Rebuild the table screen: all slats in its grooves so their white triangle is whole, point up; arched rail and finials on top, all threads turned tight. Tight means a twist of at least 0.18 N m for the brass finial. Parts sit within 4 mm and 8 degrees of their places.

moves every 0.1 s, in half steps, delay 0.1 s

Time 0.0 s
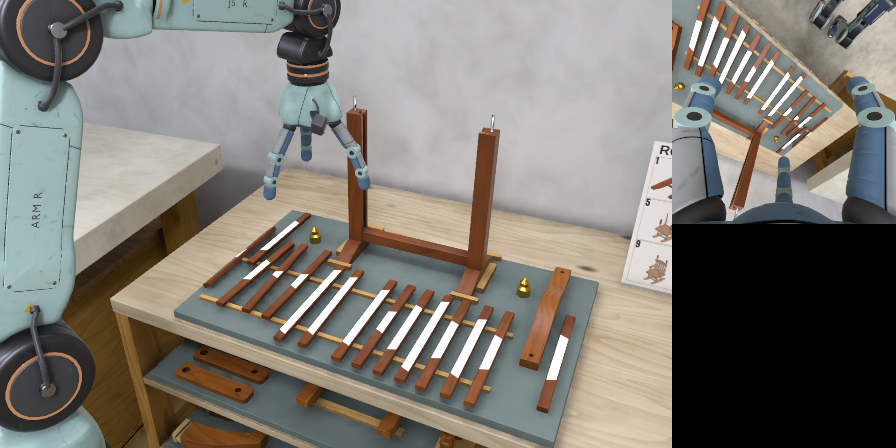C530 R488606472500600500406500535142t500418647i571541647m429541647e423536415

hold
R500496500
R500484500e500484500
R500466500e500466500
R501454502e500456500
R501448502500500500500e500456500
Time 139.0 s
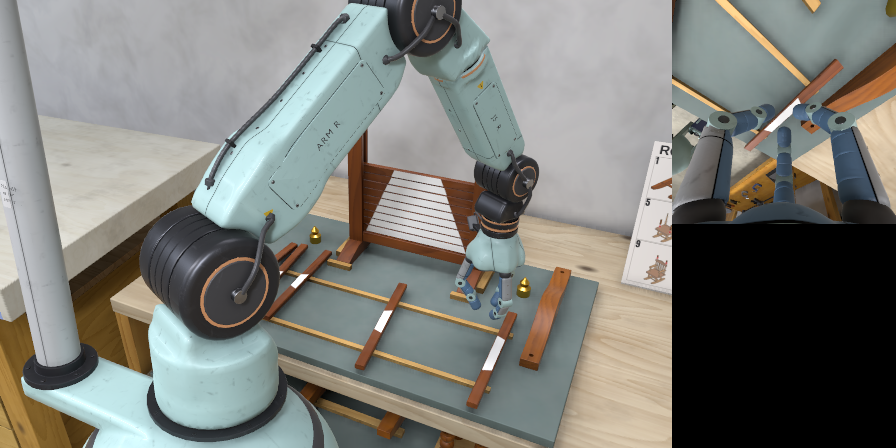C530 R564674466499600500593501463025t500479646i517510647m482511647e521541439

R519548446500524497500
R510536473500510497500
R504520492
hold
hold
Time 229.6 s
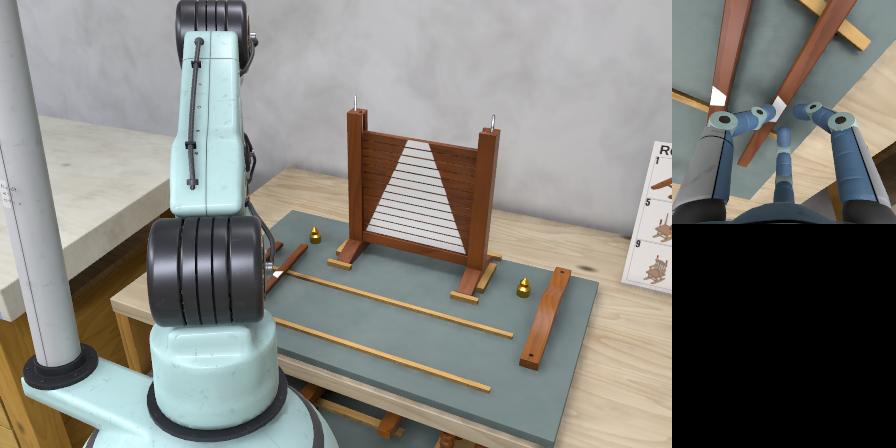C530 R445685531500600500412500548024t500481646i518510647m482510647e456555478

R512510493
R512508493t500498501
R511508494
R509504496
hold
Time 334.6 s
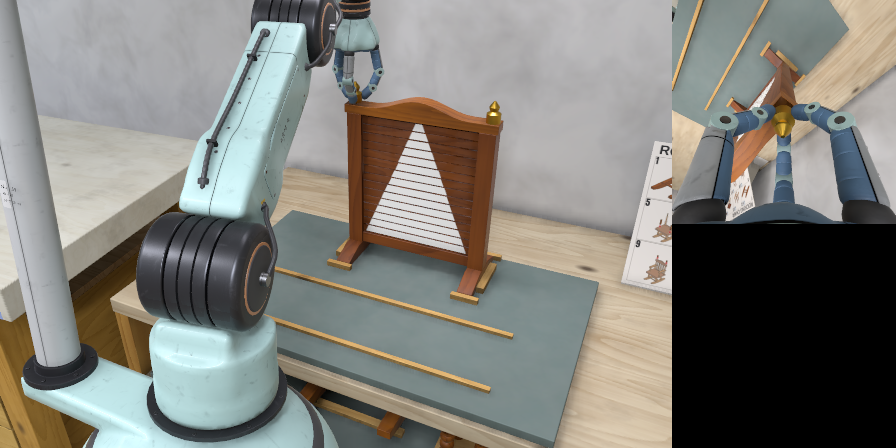C530 R507602556500600500540500592021t500481646i516509646m485508646e485551473

R501500502500608500500i489497495m510492494
R503500500500606500500
R502500499500606500500
R502500499502606499500
R502500499502608499500
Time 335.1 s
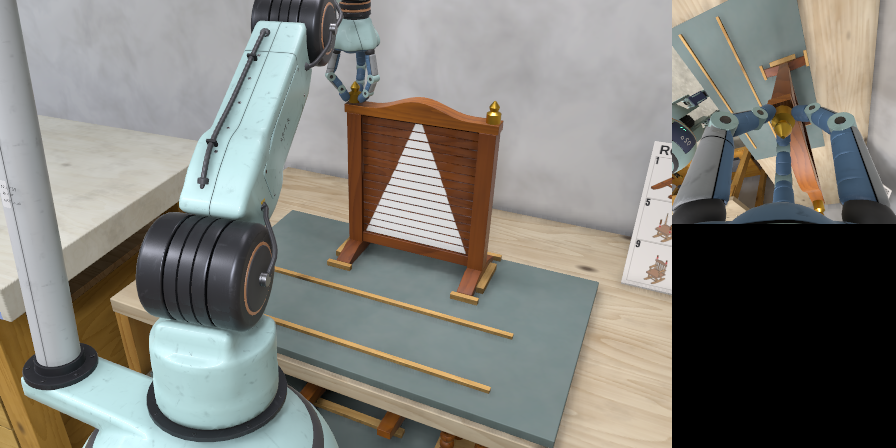C530 R507602556500600500599500514021t500481646i516509645m484508646e485551473

R502500499500608500500
R500500500500606500500
R500500500500606500500
R500500500500606500500
R500500500500608500500t500510496i490495495
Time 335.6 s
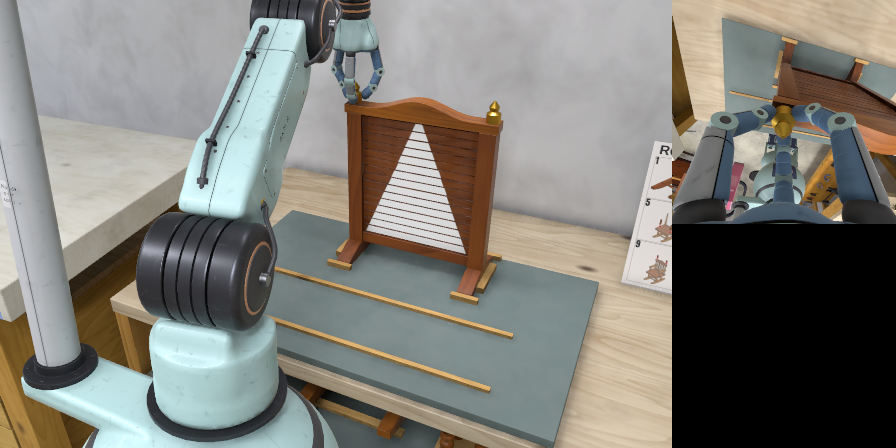C530 R507602555500600501556501417021t500481646i516510645m484508646e485550472

R500500500500606500500
R500500500500582500500
R500500500500540500500
Rt500508497i492496497m510493495
Rt500507498i494497498m508495496
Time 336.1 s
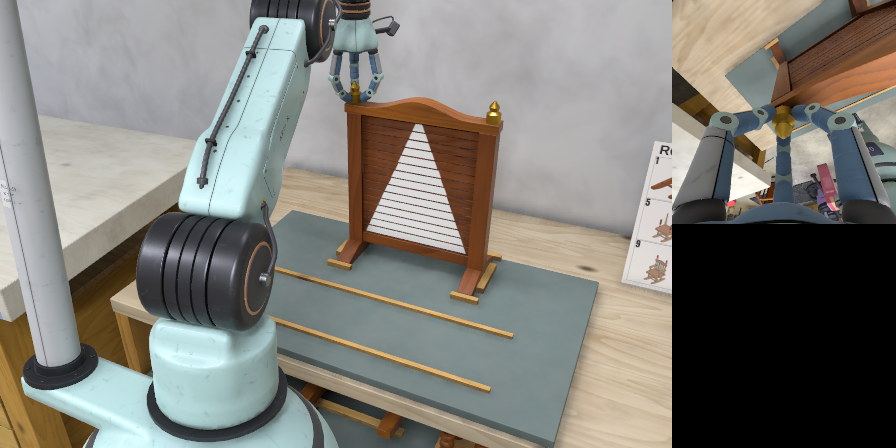C530 R507602555500600501501501400021t500481647i516510646m484509646e485549472

hold
Rt500504498i497498498m504497498
Rt500500499i499500500m500499500
Rt500498500i501501500m498501500
Rt500498500i502501500m498501500
hold
Rt500499500
R500500500500476500500t500493500i506503500m493504500
R500500500500434500500
R502498499500404500500
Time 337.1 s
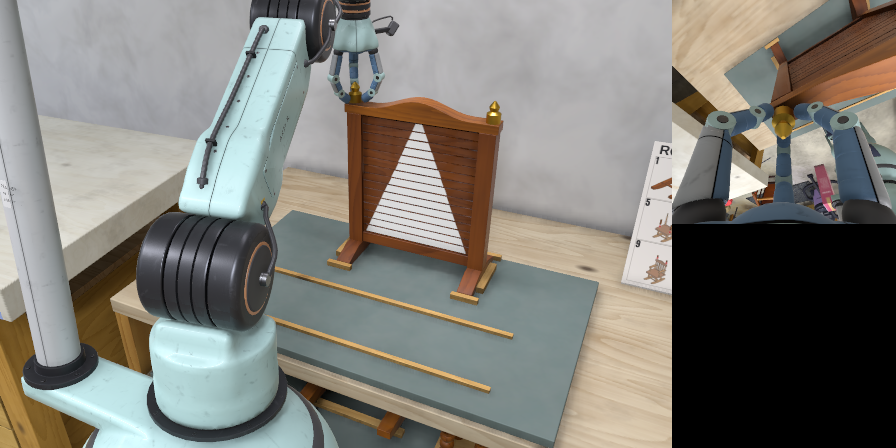C530 R507602555500600501516501401033t500475647i521512646m479512646e485549472

R503498500500394500500t500498500i503502501
R501498502500394500500m499501500
R501500502500394500500
R500500500500392500500
R500500500500392500500
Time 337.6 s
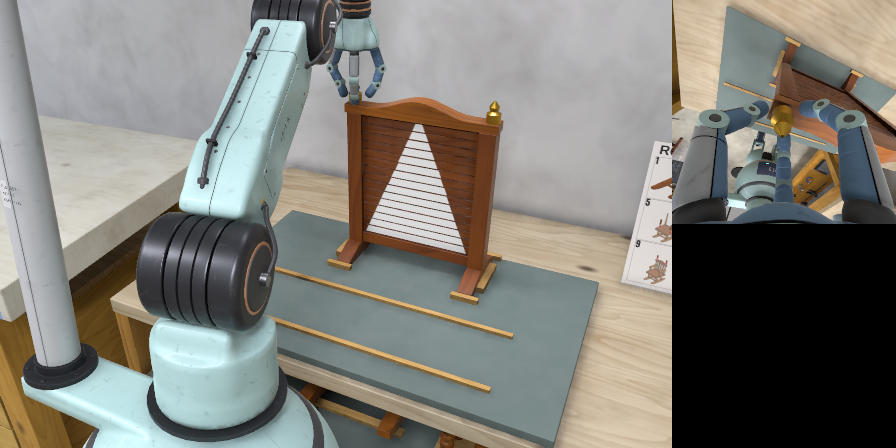C530 R507601556500600500587500451041t500471647i525515647m475514646e485550472

R500498503500394500500
R500498503500394500500
R500500500501394502500
R500500500501392502500
R500498500500392500500
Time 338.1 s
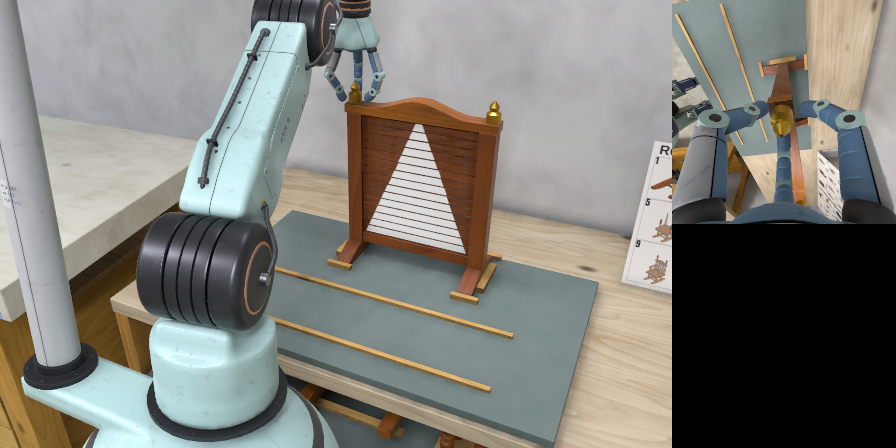C530 R507601556500600501582500557041t500471647i525515647m475514646e485551473

R498500501500392500500
R498500501500394500500
R498500501502394499500
R498500501502392499500
R499500498500394500500
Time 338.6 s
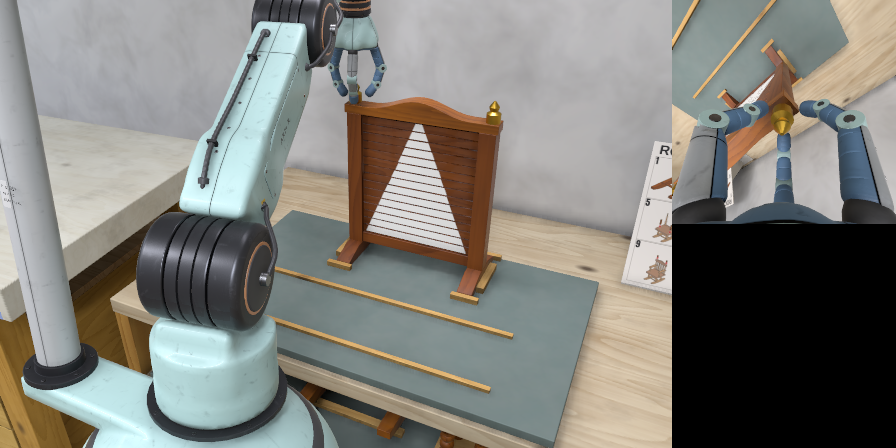C530 R507601556500600501504499600041t500471647i525515647m475514646e485551473

R499500498500394500500
R499500498500394500500
R499500498500394500500
R500500500502392499500
R500500500502392499500
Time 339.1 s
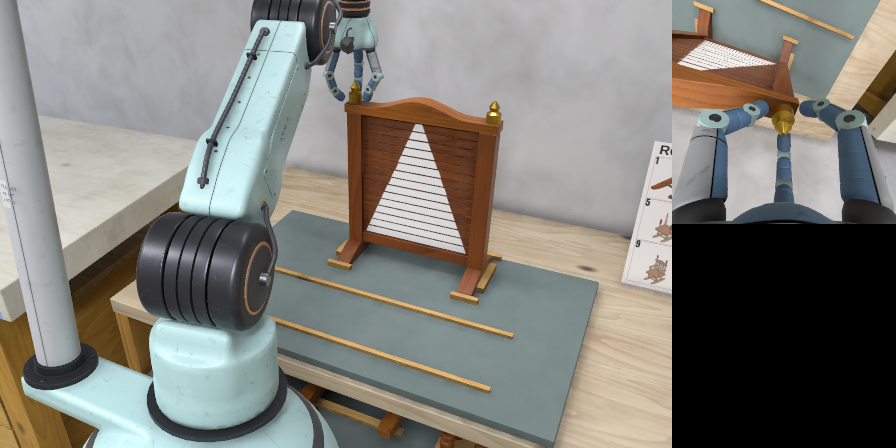C530 R507601556499600501412499548041t500471647i525515647m475514646e485550472

R499502498500394500500
R499502498499394498500t500502499i497498499m502499499
R500502500502392499500t500505498i493496497m506496498
R500502500500392500500t500501500i498499499m501499500
R502502499500394500500t500503500i496497499m504498499
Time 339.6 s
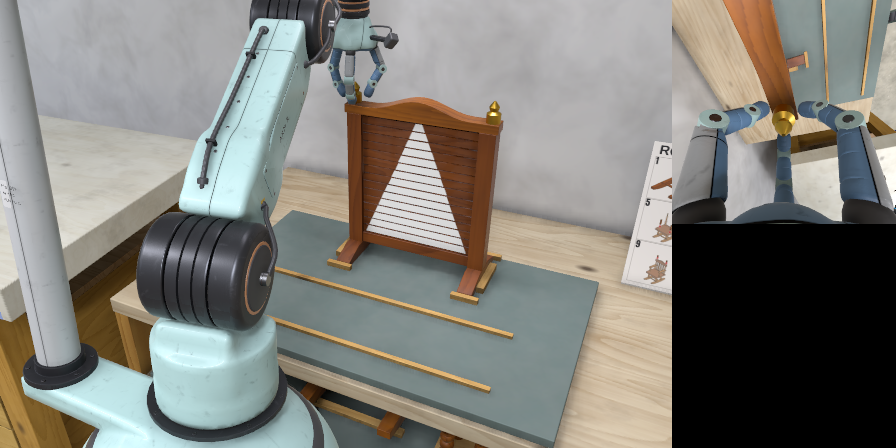C530 R507601556500600501409500459036t500473646i522513646m477513646e485549472

R502500499500416500500t500502501i499499501m502499501
R502500499500462500500t500503500
R500500500t500503500i498499501m502499501
R500500500500500500500t500504501i497498501m503498501
Rm504498500
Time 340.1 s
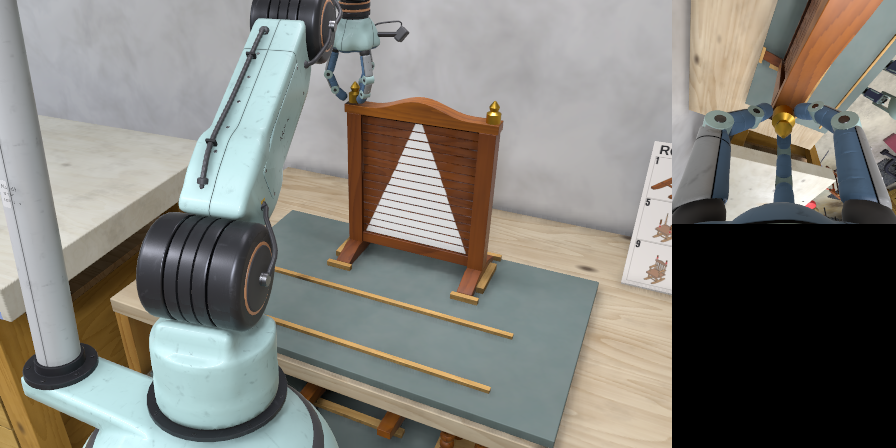C530 R507602555500600500446500416029t500477646i519511646m480511646e485550472

Rt500504500i496498500m504498500
Rt500499500i495497500m505497500
Rt500502499i498499499m502499499
Rt500507498i494497497m506497497
Rt500511496i490494494m510495494
Rt500512495i488493493m512493493
hold
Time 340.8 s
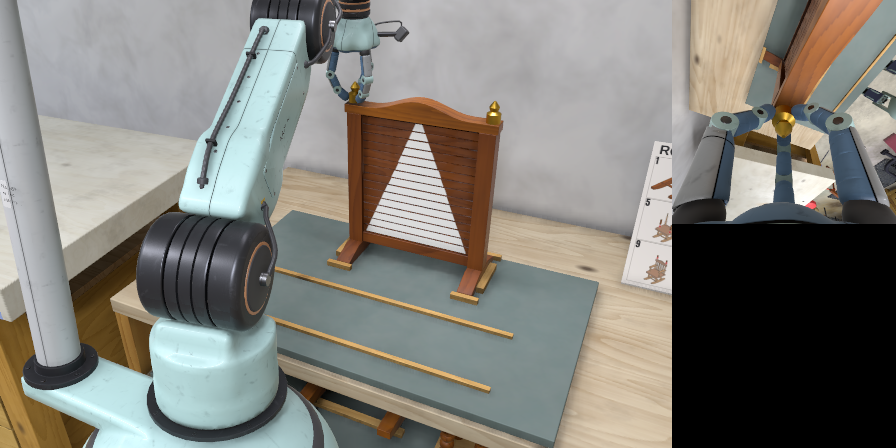C530 R507602556500600500446500416021t500481647i516509646m484509646e485550472

R499500498500524500500
R500500500500566500500i488493494
R498500501500596500500
R498500501500606500500
R498500501500608500500
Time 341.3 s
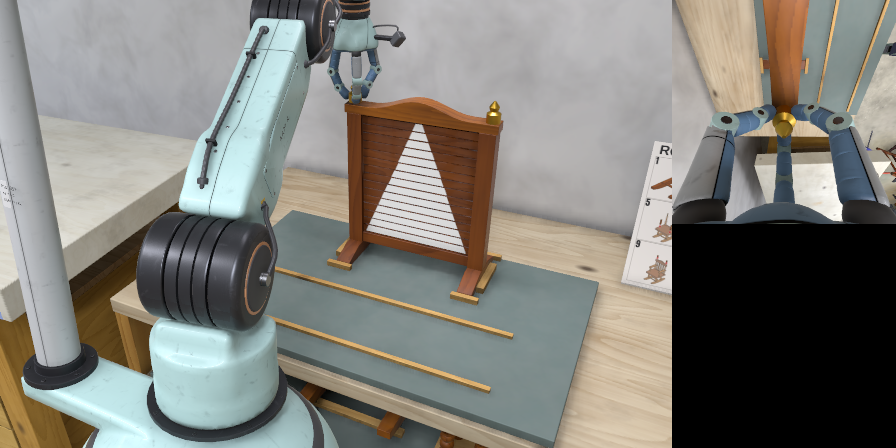C530 R507602556500600501411500455020t500481647i516509646m485509646e485550472

R498500501500608500500
R498500501500606500500
R498500501500606500500
R500500503498608501500
R500500503500606503500
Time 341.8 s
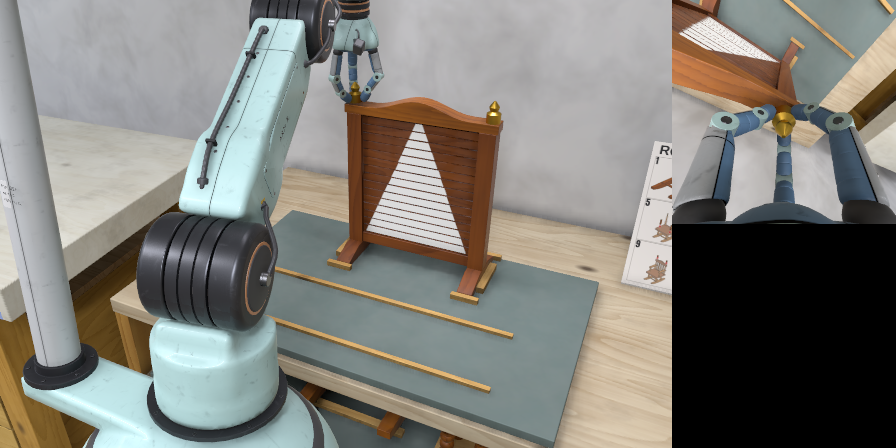C530 R507602556500600500421500562021t500481647i516508646m485509646e485551473

R500500503501606502500
R500500503500608500500
R500500503500606500500
R500500503500606500500
R501500502500606500500
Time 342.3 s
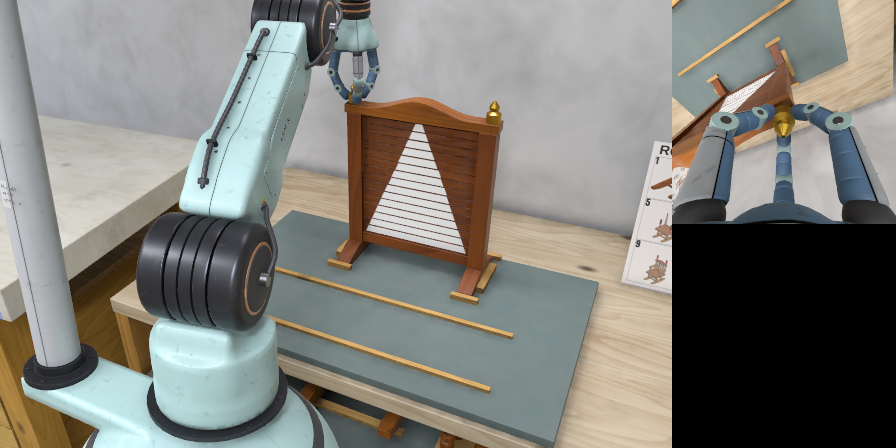C530 R507602556500600500501500600021t500481647i516508646m485509646e485551473

R501500502500606500500
R501500502500608500500
R501500502500608500500
R501500502500606500500
R503500500500606500500
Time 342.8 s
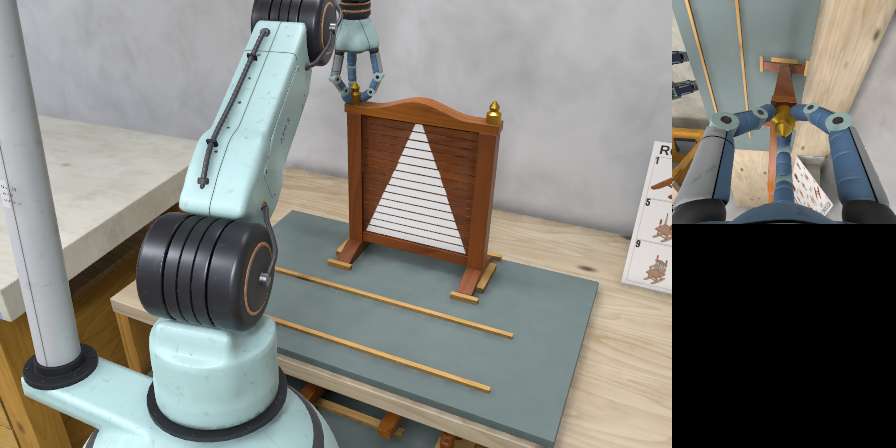C530 R507602556500600500585500552021t500481647i516508646m484509646e485551473

R503500500502608499500
R503500500502608499500
R502500499500606500500
R502500499498606501500
R500500500500606500500
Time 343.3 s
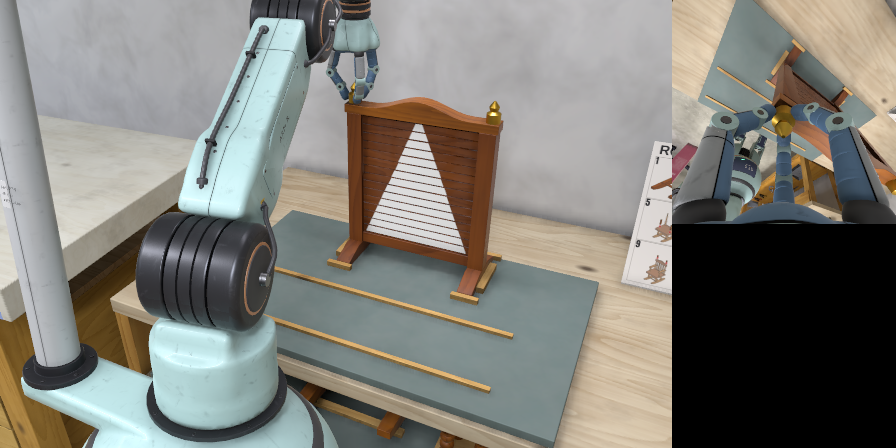C530 R507602556500600501589501455021t500481647i516508646m484509646e485549472

R500500500500608500500
R502500499500608500500
R500500500500606500500i487494494m510493495
R500500500500582500500
R500500500498540501500
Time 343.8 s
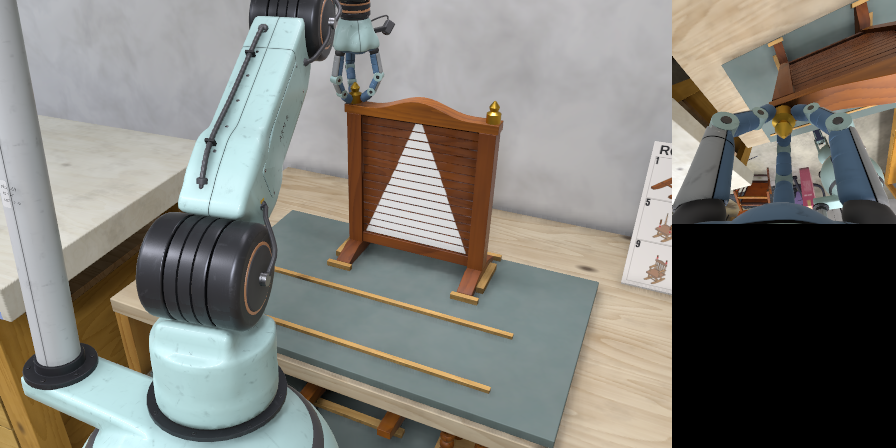C530 R507602556500600501511501401021t500481647i515509646m484509646e485549472

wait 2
Rt500508497i491495496m509494496
Rt500503499i497498499m503498499
Rt500499500i501500500m499501500
Rt500497500i503502500m497502500
Rt500497500
hold
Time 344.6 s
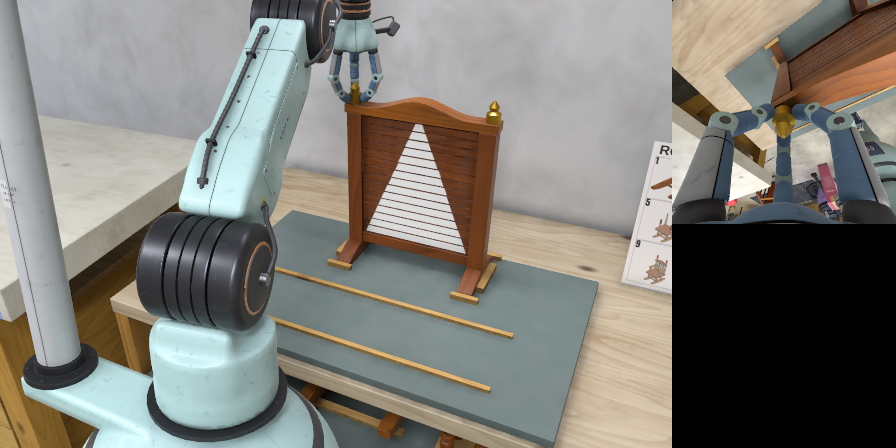C530 R507602555499600501501501400026t500478647i517510647m482510646e485550472

Ri502501500
hold
R500500500500492500500t500495500i505503500m495503500
R502500499502454499500t500494500i506503500m494504500
R502500499502414499500
R500498500500398500500
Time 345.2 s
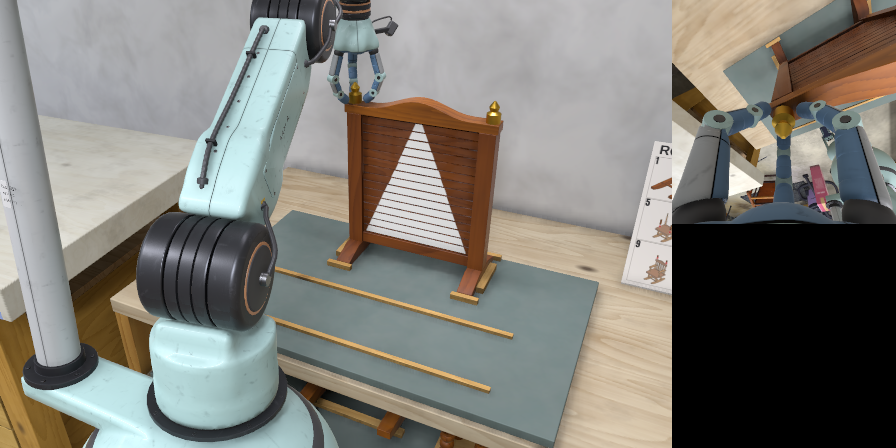C530 R507602555500600501525501403039t500472647i523514647m476513646e485549472

R501498502500394500500
R501498502500394500500
R501498502500392500500
R501500502500392500500
R501500502502394499500
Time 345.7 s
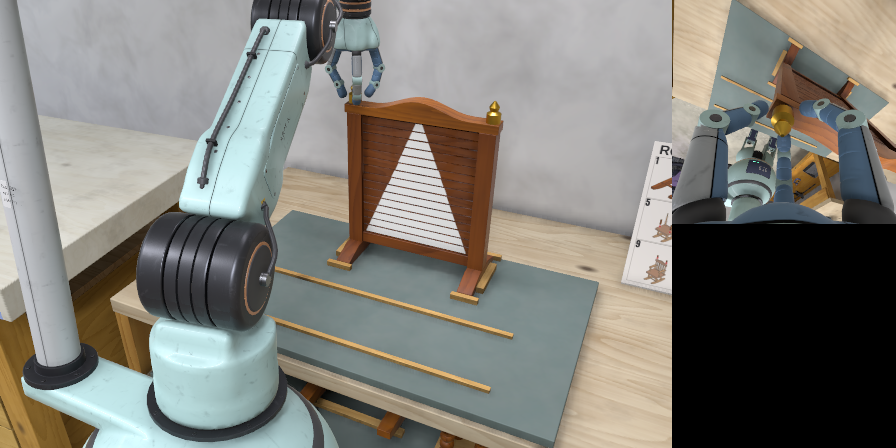C530 R507601556500600501592501461042t500471647i525514647m475515647e485550472

R500500500502394499500
R500498500500394500500
R498500501500394500500
R500500503500394500500
R498500501500394500500
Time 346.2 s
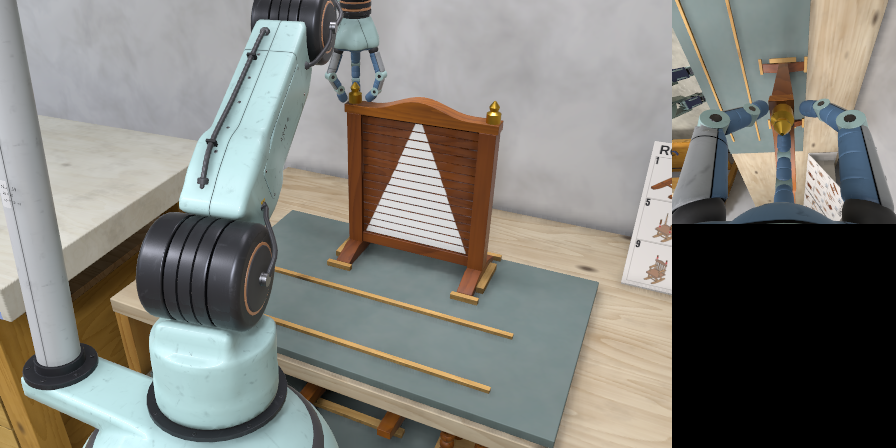C530 R507601556500600501582500557042t500471647i525514647m475515647e485550472

R498500501500394500500
R498500501500392500500
R500500500500392500500
R499500498500394500500
R499500498502394499500
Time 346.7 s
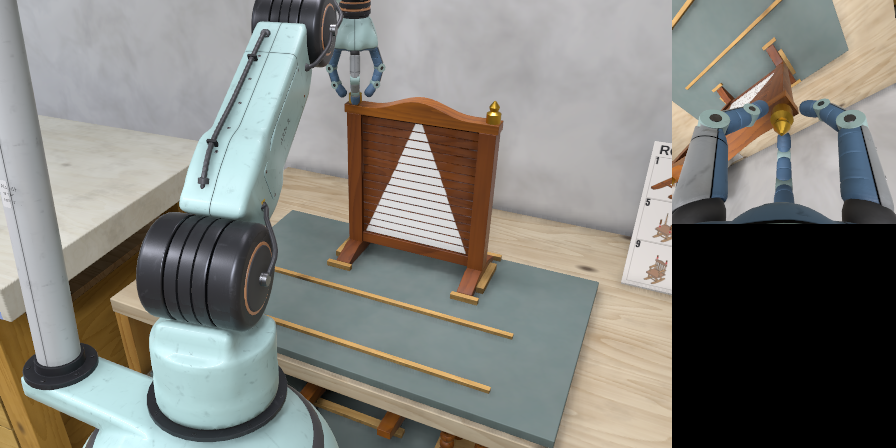C530 R507601556499600501485499599042t500471647i525514647m475515647e485551473

R497500500502392499500
R497500500500394500500
R500502500499394498500
R500502500500394500500
R499500498500392500500
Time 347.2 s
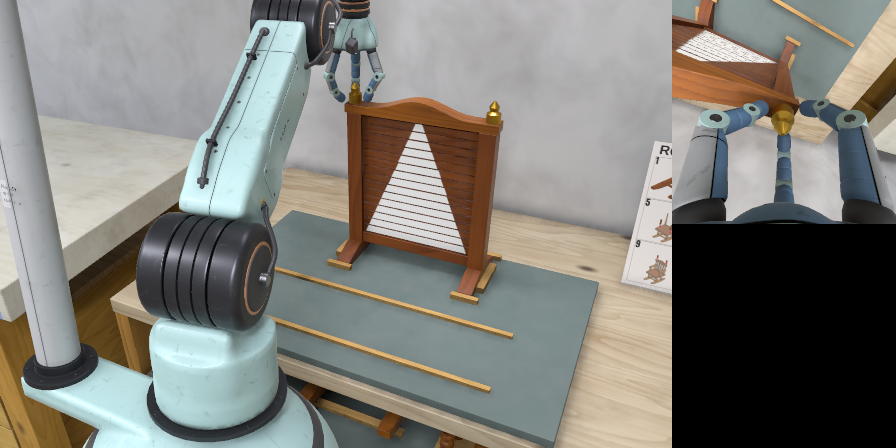C530 R507601556500600501412500548042t500471647i525514647m475515647e485550473

R500500497502394499500t500504500i496498500m504498500
R500500497502394499500t500504499i496498499m504498499
R502502499500392500500i497498500m503498500
R500502500500394500500t500504499i496498499m504498499
R500502500500402500500t500504500i497498500m503498500
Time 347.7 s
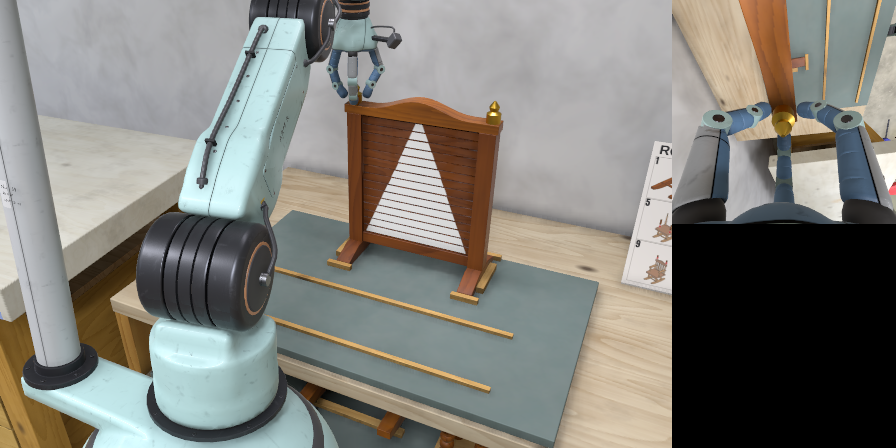C530 R507602555500600501413500450035t500475646i522513646m478513646e485549472

R500500500500438500500i496498500m503498500
Rt500504501i497498501m503498501
Rt500504500i497498500m503498500
Rt500505500i496498500m504498500
Rt500500499i499500500m504498500
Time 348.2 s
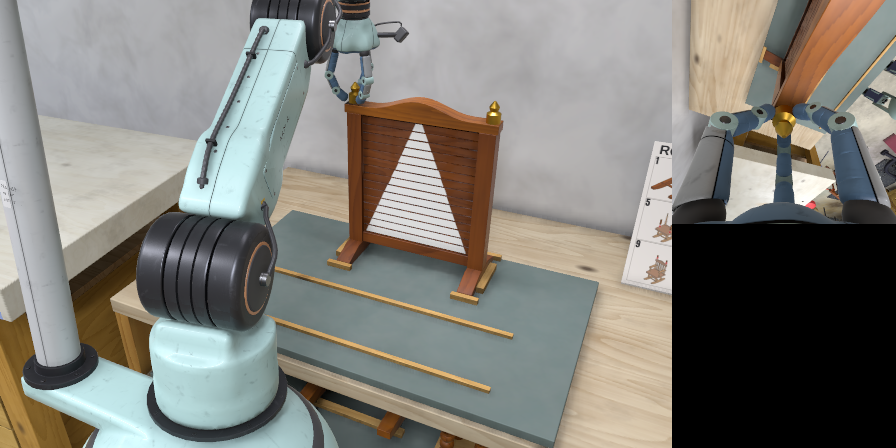C530 R507602556500600501446500416024t500481647i517510647m482510647e485550472

Rt500503499i497498499m503498499
Rt500507497i492495496m507496496
Rt500510496i489493494m510494494
Rt500507497i491495496m507496496
R500500500500506500500
R500500500500544500500t500507497i492495496
R500500500500586500500m508495496
R500500500500604500500
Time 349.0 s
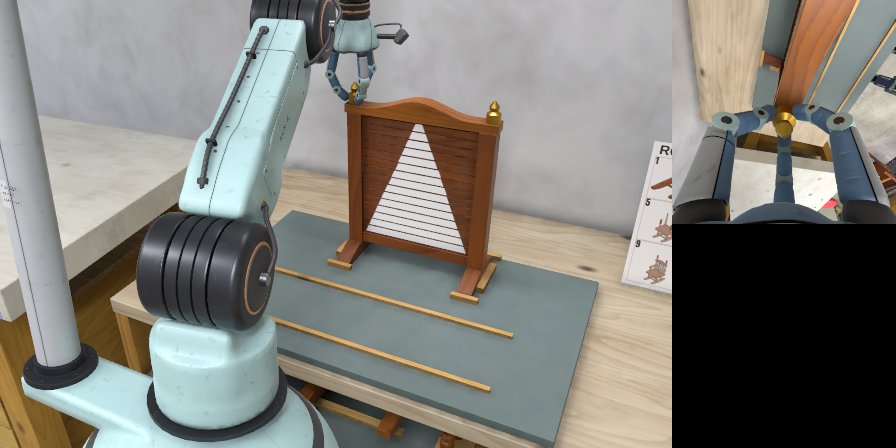C530 R507602556500600501421500439021t500482646i516509646m484510646e485550472

R500500500500606500500t500508497i490494495m509494496
R498500501500606500500t500509496i488493494m510493495
R498500501500606500500t500510496
R498500501498606501500
R498500501498608501500
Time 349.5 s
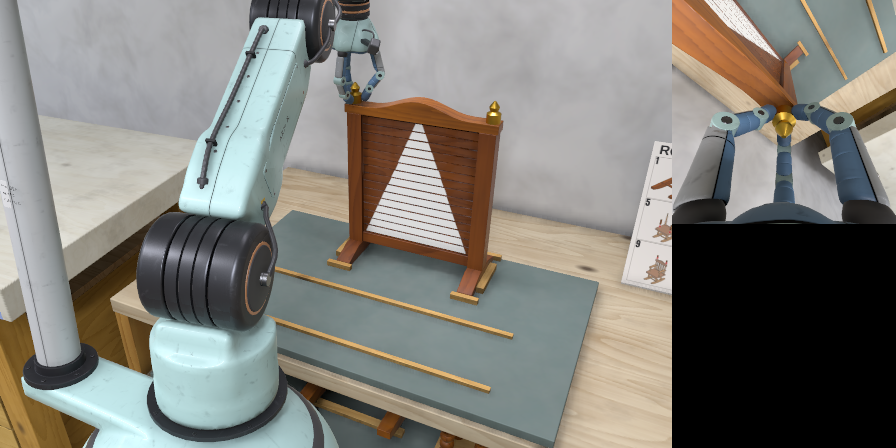C530 R507602556500600501406500535021t500481647i516509646m484509646e485550472

R498500501500606500500
R500500503500606500500
R500500503500606500500
R500500503500608500500
R501500502501608502500
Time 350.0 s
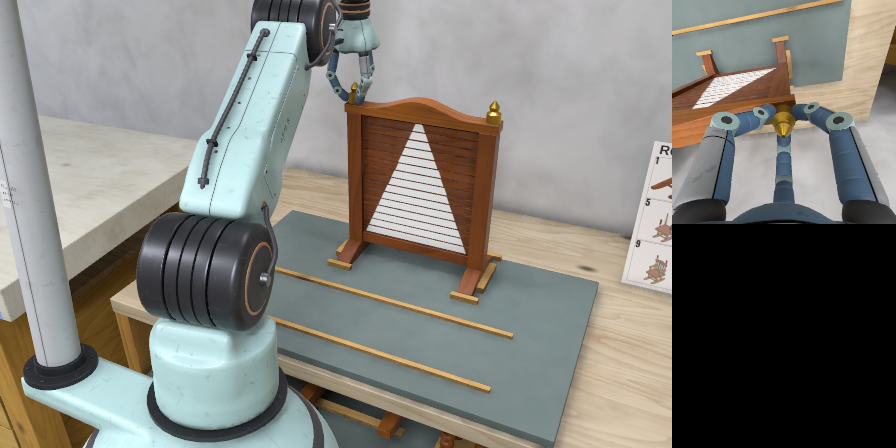C530 R507602556500600500470500595021t500481647i516508646m484509646e485551473

R501500502501606502500
R501500502500606500500
R501500502500608500500
R501500502500606500500
R501500502500608500500
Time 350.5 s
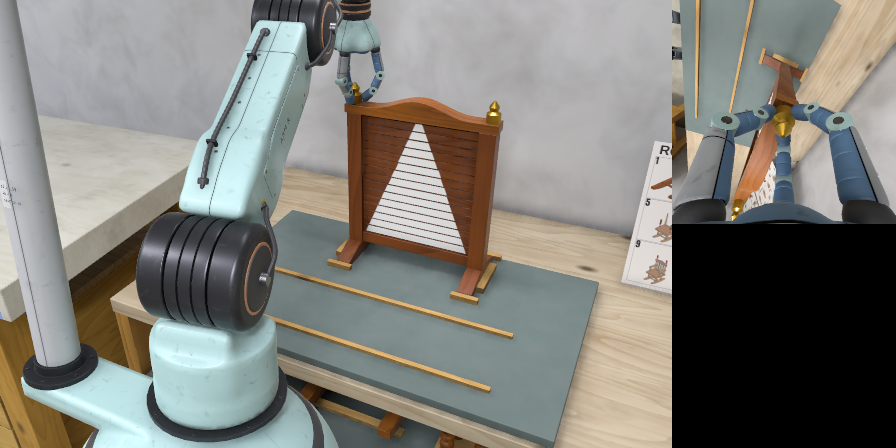C530 R507602556500600500566500576021t500481647i516509646m484509646e485551473

R501500502500608500500
R501500502502608499500
R501500502502606499500
R501500502500606500500
R501500502500608500500
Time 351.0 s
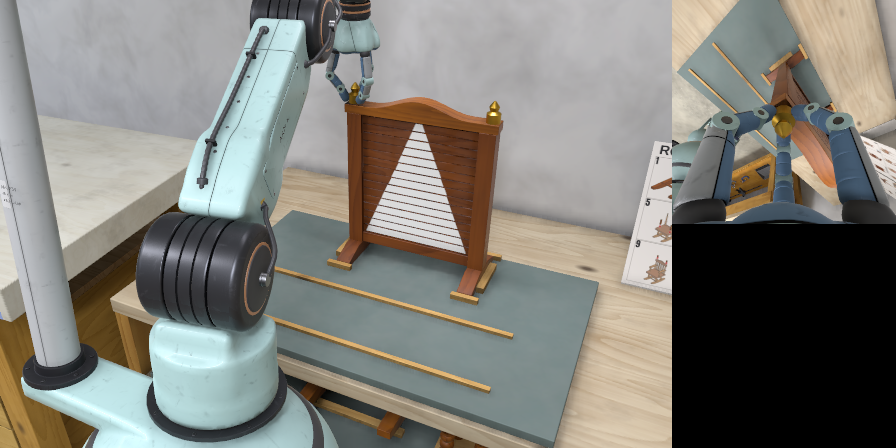C530 R507602555500600501599500484021t500481647i516509646m484509646e485550472

R503500500500606500500
R502500499500606500500
R500500500500608500500
R500500500500608500500
R500500500500600500500
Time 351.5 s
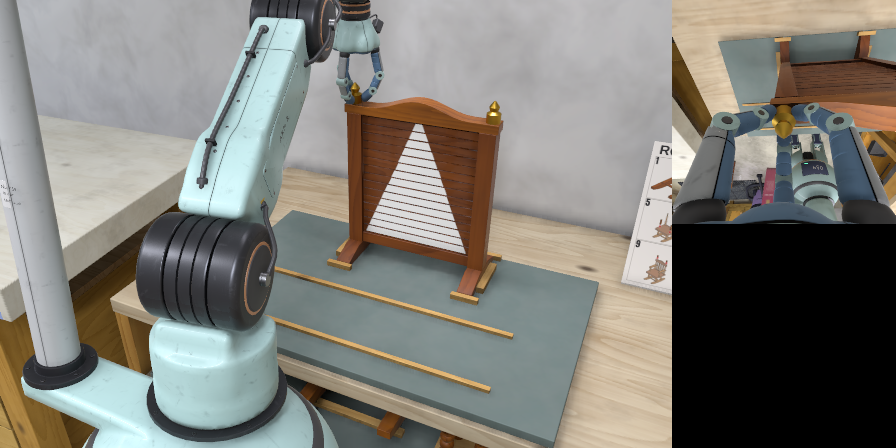C530 R507602555500600501538501408021t500482647i516509646m484509646e485549472

R502500499500562500500
R502500499500522500500
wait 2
Rt500505498i495496498m505497498
Rt500501500i499500500m501500500
Rt500498500i502501500m498501500
Rt500497500i503502500m497502500
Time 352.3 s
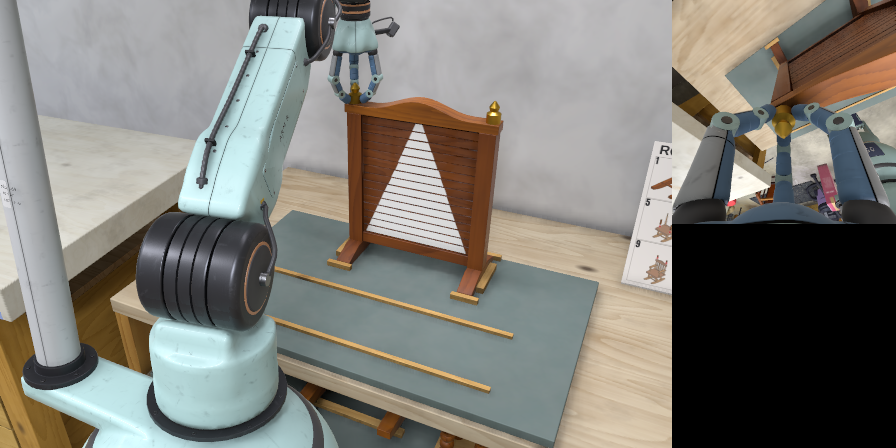C530 R507602555500600501501501400022t500481647i516509647m483509647e485549472

hold
hold
Rt500499500
hold
R500500500500478500500t500493500i506503500m495503500
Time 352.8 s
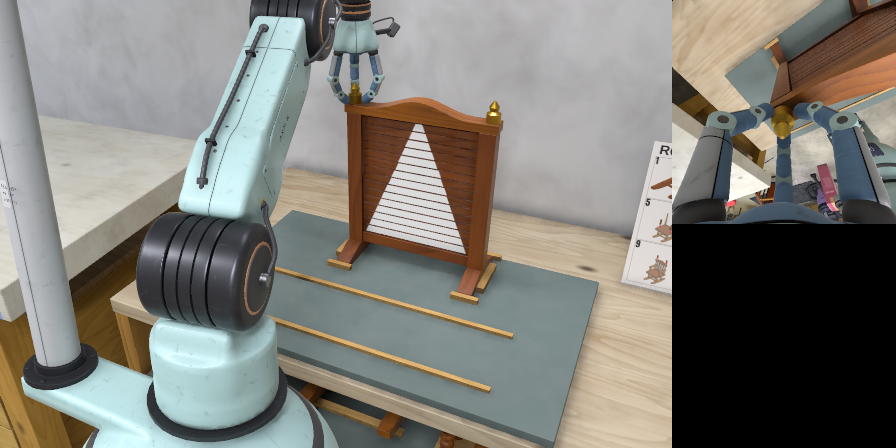C530 R507602555500600501501501400029t500477647i519511647m480511647e485549472

R501500502500438500500
R501498502500410500500
R500498500500400500500
R500498500500400500500m499501500
R501498502500400500500
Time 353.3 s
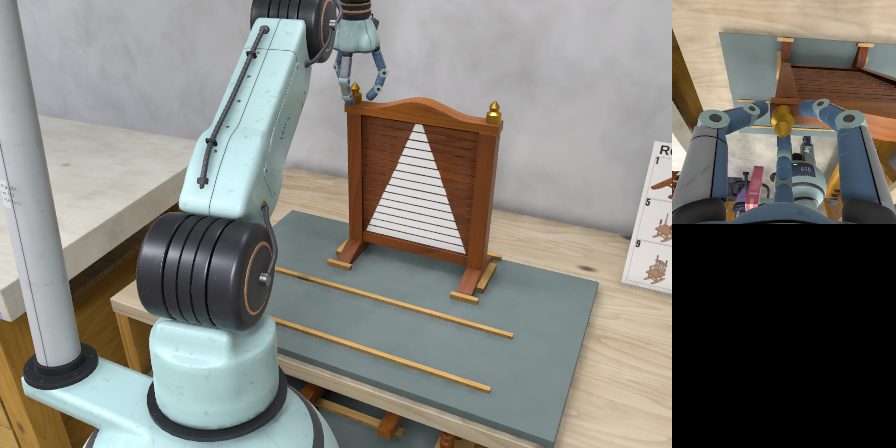C530 R507602555500600501565501424041t500471647i525514647m476514647e485549472

R501500502502400499500
R501500502502400499500
R500498500500400500500
R500500500500400500500
R498500501500400500500
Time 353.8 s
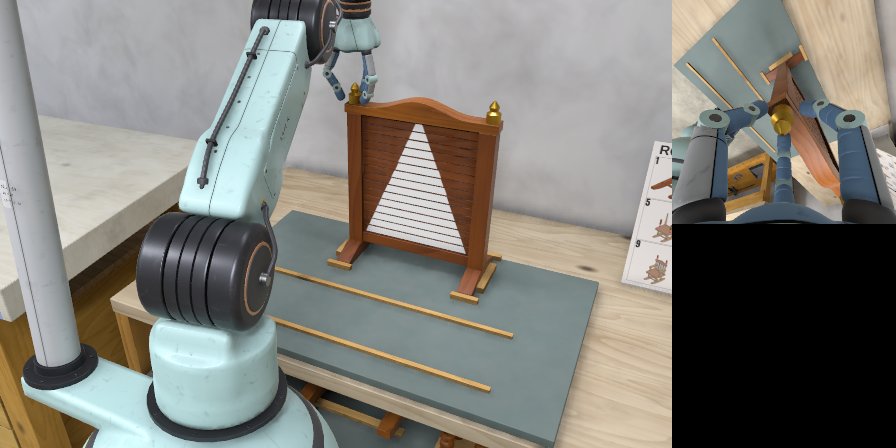C530 R507602556500600501600500510042t500471647i525514647m475514647e485550472

R498498501500400500500
R498500501500398500500
R501500502500398500500
R500500500500400500500
R500500500500402500500
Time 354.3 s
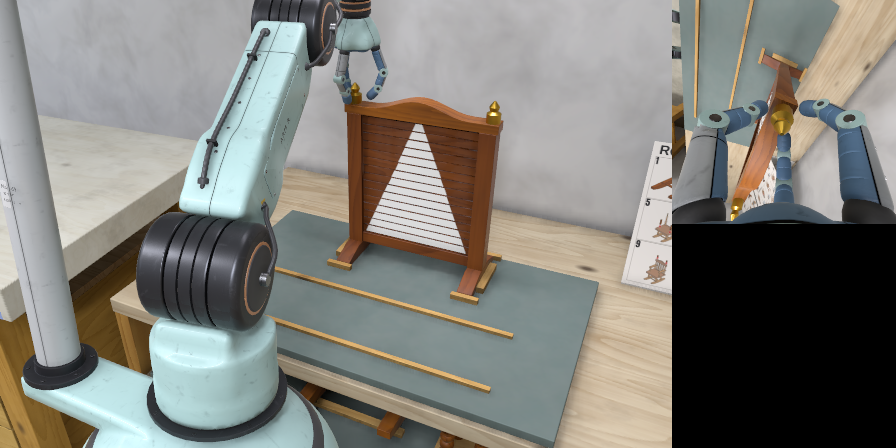C530 R507601556500600501549500587042t500471647i525514647m475514647e485551473

R498500501500400500500
R497502500500400500500
R499502498502400499500
R499500498502400499500
R500500500500400500500t500503499i497499499m502499499
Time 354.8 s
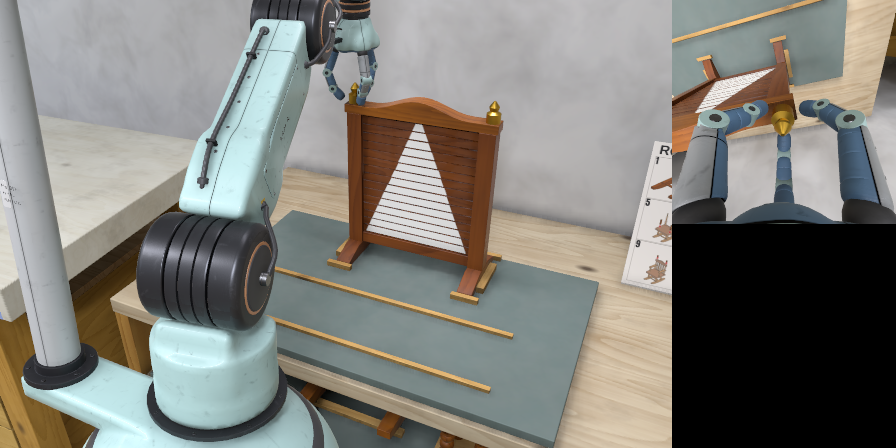C530 R507602556500600501457499590042t500471647i525514647m475514647e485550472

R500502500500400500500t500507498i493496498m507496498
R500502500500400500500t500502499i498499499m502499499
R499500498500398500500t500504499i495497499m505497499
R499502498500422500500t500503501i498499501m502499501
R500502500502464499500t500503501
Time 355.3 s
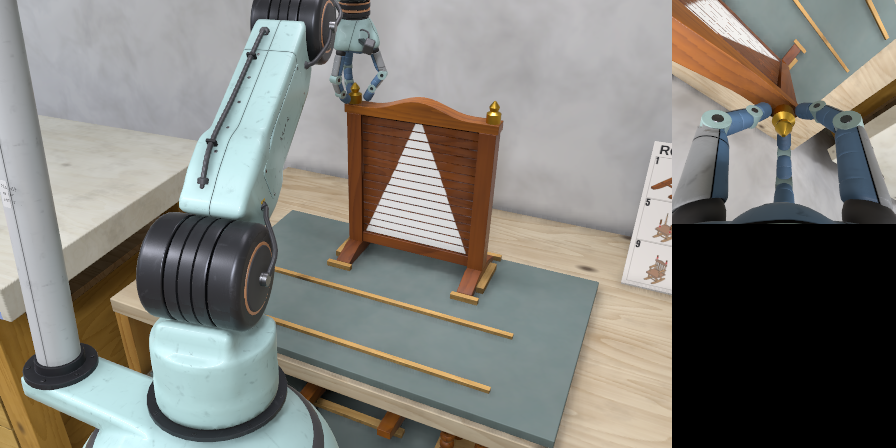C530 R507602556499600501402499519030t500476646i520511645m480512645e485550472

R500500500t500503501i498499501m502499501
Rt500504500i496498500m503498500
Rt500505500i496498500m504498500
Rt500500499i496498500m504498500
Rt500502499i499499499m500499500
Rt500506498i494496497m504497498
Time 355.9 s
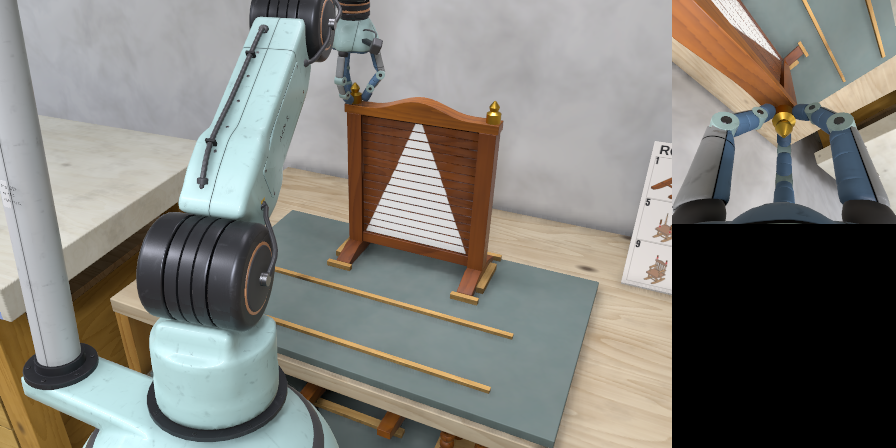C530 R507602556500600501401500510023t500480647i516509647m483509647e485549472

Rt500510496i490494494m509495495
Rt500511495i487493493m512494493
R498500501500522500500m511494494
R498500501498562501500t500510496i488493494
R498498501498588501500
R498500501500596500500
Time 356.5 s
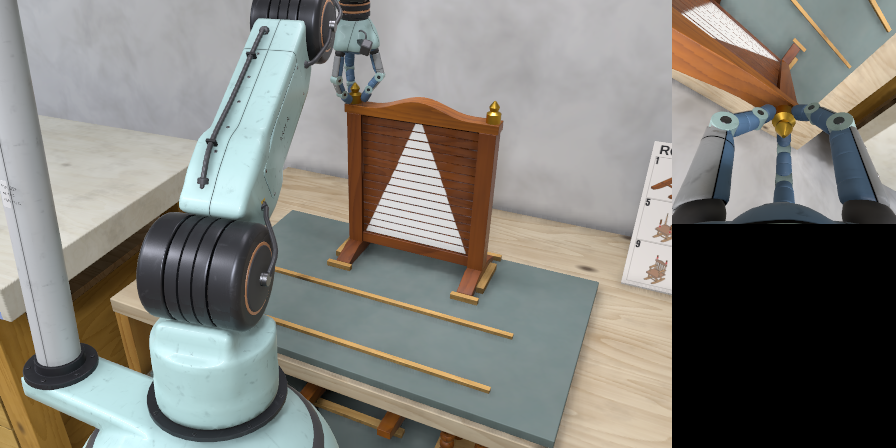C530 R507602556500600501408499540021t500481646i516509646m485509646e485550472

R500500500500596500500
R500500500500598500500
R500500503500598500500
R500500503500598500500
R501500502500598500500
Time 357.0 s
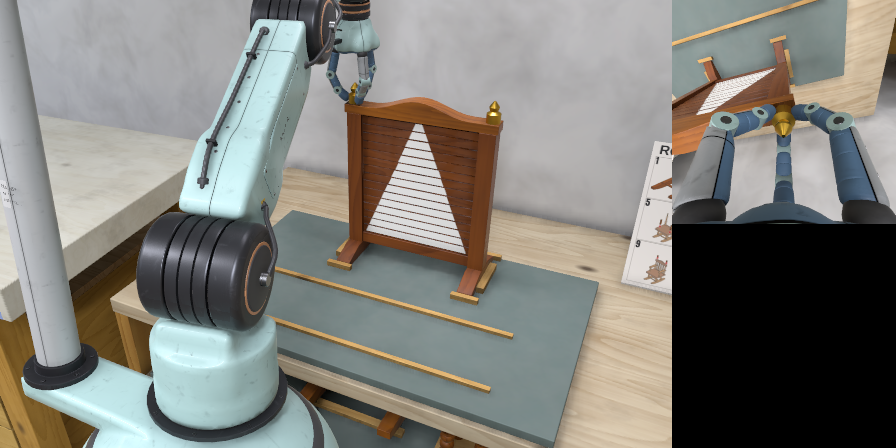C530 R507602556500600501477499597021t500481647i516509646m485509645e485550472

R501500502500596500500
R501500502501596502500
R501500502501598502500
R501500502500598500500
R501500502500598500500
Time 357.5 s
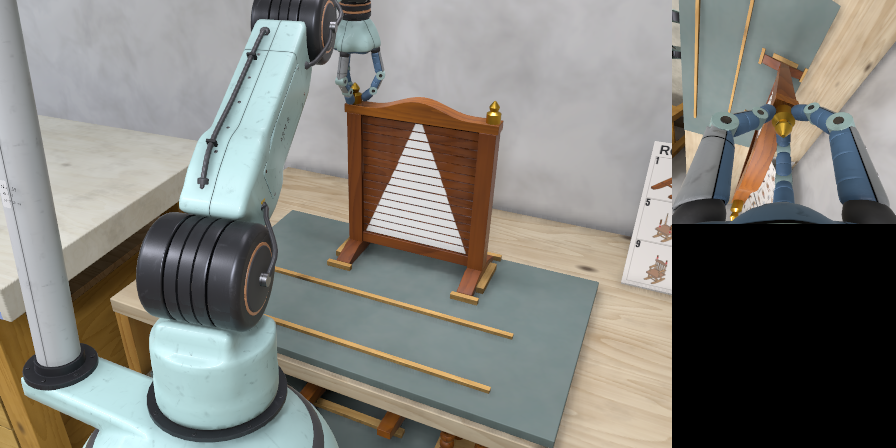C530 R507602556500600500571500571020t500481647i516509646m484508645e485550472

R501500502500576500500
R501500502500534500500
hold
hold
R501500502502500499500t500514494i485491492m514493493
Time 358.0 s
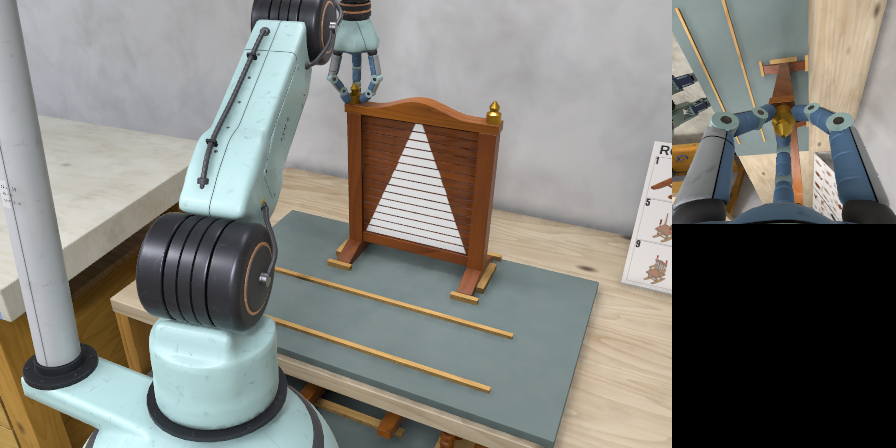C530 R507602556500600500590500543020t500481647i516509646m484508646e485550473

R501500502500506500500t500523487i474484481m525487483
R501500502500536500500t500531480i465479470m534481472
R501500502500568500500t500531480m535481472
R501498502500582500500
R503498500500578500500i464479470
